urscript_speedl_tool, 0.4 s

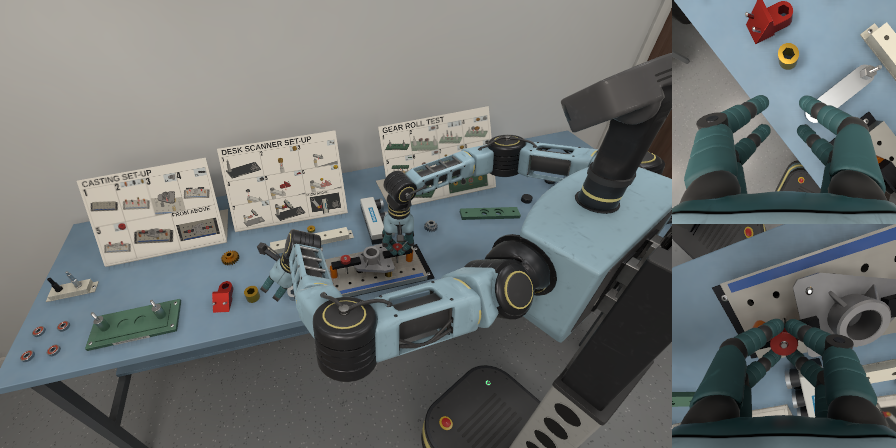R 115 797 760, 0 100 0, -100 0 7, 0, tips 19 -7 132, 19 9 131, -19 10 132, -19 -11 131. L -222 758 609, -45 86 23, 45 0 89, 30, tips 18 23 131, 19 -23 131, -19 -23 132, -19 23 131. Base. Camera 1740, -6 67 74, 100 9 0

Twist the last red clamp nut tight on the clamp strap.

speedl(in_tool([0.001, 0.002, 0.001, -0.01, 0.00, 2.05]), a=5) # right
rq_move(255) # right
set_thumb([0.000, 0.039, -0.027]) # right
set_index([0.000, -0.056, -0.046]) # right
set_middle([0.000, -0.056, -0.046]) # right
set_ring([0.000, 0.056, -0.043]) # right
speedl(in_tool([0.000, 0.000, 0.001, 0.00, 0.00, 0.00]), a=5) # left
rq_move(186) # left
set_thumb([0.000, 0.000, 0.000]) # left
set_index([0.000, 0.000, 0.000]) # left
set_middle([0.000, 0.000, 0.000]) # left
set_ring([0.000, 0.000, 0.000]) # left
set_base([0.000, 0.000, 0.000])
